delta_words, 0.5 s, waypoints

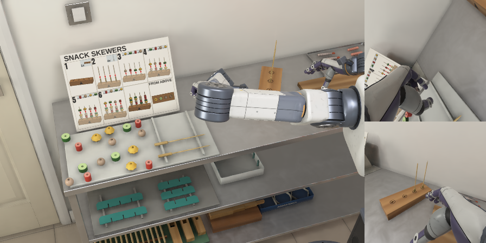R 496 1108 1365, -48 88 -3, -30 -14 94, 96, tips 15 -12 123, 21 106 124, 4 106 125, -13 107 122, -28 104 102. L 57 1147 1275, -29 96 -5, 14 -1 -99, 11, tips 15 -29 124, 15 -66 125, 6 -44 74, -10 -40 66, -21 -39 59. Base. Camera 1261, -1 69 72, 100 1 0

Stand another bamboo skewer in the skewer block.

R right 0 L left 117 down 47 near 95 tipnear 4 ccw 7 tipleft 26 open 1t500500500i499499500m500500500r500500500l500500500 B500500500
